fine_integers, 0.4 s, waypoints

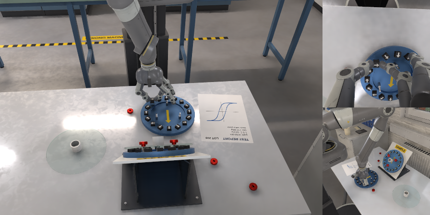R 263 -32 789, -4 7 -100, 17 98 6, 12, tips 0 -18 175, 30 96 176, 0 17 178, -30 95 177. Base. Camera 1176 -184 1600, -71 15 -69, 20 98 1
26298,-3234,78940,-2561,-30867,-1001,1239,0,-1838,17547,3034,9583,17626,0,1731,17768,-3034,9489,17651,0,0,0

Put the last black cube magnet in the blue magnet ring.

26308,-3170,78664,-2553,-30883,-1059,0,0,-943,17168,3034,9573,17634,0,234,17178,-3034,9556,17589,6,1,3
